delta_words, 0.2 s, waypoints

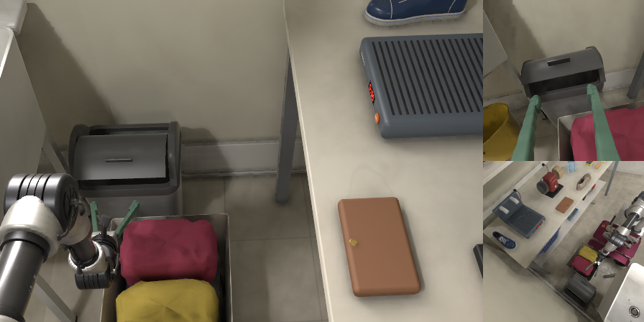R -348 1223 735, -3 39 92, 100 0 3, 96. Camera 1708, 0 81 59, 100 0 0

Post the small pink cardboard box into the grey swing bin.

done
